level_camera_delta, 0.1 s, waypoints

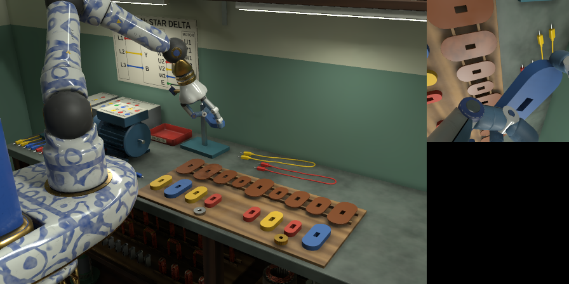R -41 512 1348, 32 94 9, 90 -33 28, 92, tips 0 27 99, 59 32 146, -59 32 146. Base. Camera 693, -1 39 92, 100 3 0

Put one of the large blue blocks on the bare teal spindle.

R497483543501481500486t500500499i483498501m516497501 B500500499
